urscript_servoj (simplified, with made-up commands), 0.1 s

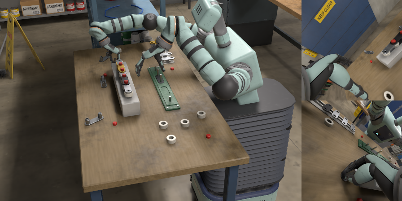R joints 119 55 -113 41 -94 140 -21, 621 -329 40, 13 -6 -99, -89 43 -14, 1, tips 13 32 104, 21 47 105, 5 44 105. L joints 118 85 -48 106 136 -126 94, 516 260 268, 0 0 -100, -100 0 0, 81, tips 13 10 103, 18 -89 104, 3 -90 105. Torso joints 105. Base. Camera 729 1522 936, -14 -84 -53, -98 19 -4
right: servoj([2.0791, 0.9539, -1.9658, 0.7156, -1.6475, 2.4455, -0.3633])
right: rq_move(251)
right: set_thumb([0.013, 0.032, 0.104])
right: set_index([0.021, 0.047, 0.105])
right: set_middle([0.005, 0.044, 0.105])
left: servoj([2.0558, 1.4882, -0.8411, 1.8559, 2.3751, -2.2003, 1.6455])
left: rq_move(0)
left: set_thumb([0.013, 0.010, 0.103])
left: set_index([0.018, -0.089, 0.104])
left: set_middle([0.003, -0.090, 0.105])
set_torso([0.105])
set_base([0.000, 0.000, 0.0000])

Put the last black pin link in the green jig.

right: servoj([2.1589, 0.9352, -2.0399, 0.6745, -1.6892, 2.5753, -0.4692])
right: rq_move(255)
right: set_thumb([0.013, 0.038, 0.102])
right: set_index([0.019, 0.042, 0.103])
right: set_middle([0.005, 0.042, 0.104])
left: servoj([2.0548, 1.4893, -0.8406, 1.8569, 2.3748, -2.1992, 1.6449])
